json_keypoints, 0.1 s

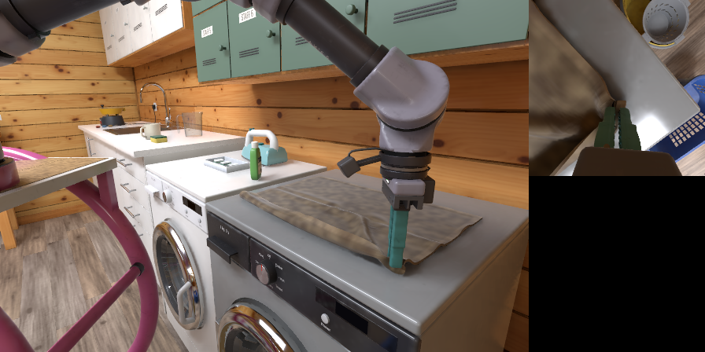R 938 -35 28, 0 0 -100, -5 -100 0, 4. Camera 792 -479 284, -13 96 -26, 99 13 -3
{"arm": {"points": [938.1, -34.8, 148.3, 938.8, -23.0, 28.2, 937.6, -47.3, 28.3]}}

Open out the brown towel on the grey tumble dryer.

{"arm": {"points": [938.6, -34.3, 148.5, 939.9, -7.6, 28.4, 937.3, -61.8, 28.6]}}
